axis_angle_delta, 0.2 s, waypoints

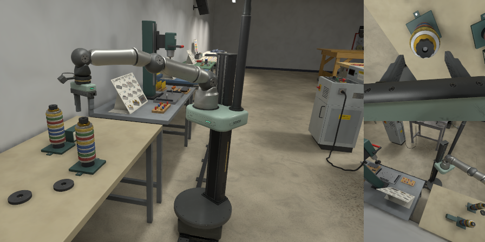R 769 -47 271, 3 0 -100, 25 -97 1, 75. Base. Camera 1170 996 601, -65 -69 -33, -74 67 3

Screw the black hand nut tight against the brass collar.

position: -2.1 0.2 1.8; rotation: -0.02 0.27 0.96 4.2
